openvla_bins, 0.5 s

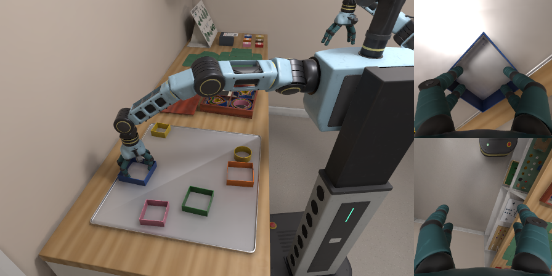R 641 -473 1265, 1 78 63, -100 6 -6, 112, tips 19 -66 131, 19 66 131, -19 66 131, -19 -66 131. L -265 116 987, 0 78 63, -87 32 -39, 67, tips 19 42 131, 19 -41 131, -19 -41 131, -19 41 131. Base. Camera 1589, 0 -78 -63

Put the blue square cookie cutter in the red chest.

128 128 128 128 128 128 255 128 128 128 128 128 128 128 128 128 128 128 128 128 123 125 128 128 128 191 128 131 128 128 122 127 128 121 127 128 134 127 128 128 128
